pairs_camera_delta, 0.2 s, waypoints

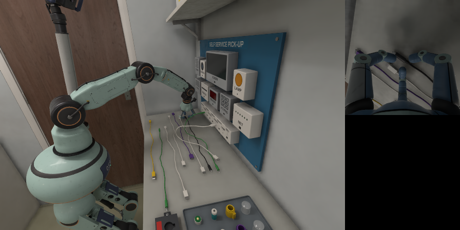R 102 12 1210, 2 72 69, 24 67 -70, 30, tips 0 -23 133, 20 12 132, -20 12 133. Base. Camera 539, -9 -90 -42

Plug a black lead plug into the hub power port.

position x=+1 y=+8 z=+4 grip=-1 thumb thumb_x=+0 thumb_y=+1 thumb_z=+0 index index_x=+0 index_y=+0 index_z=+0 middle middle_x=+0 middle_y=+0 middle_z=+0 | base forward=+0 left=+0 turn_left=+0.0
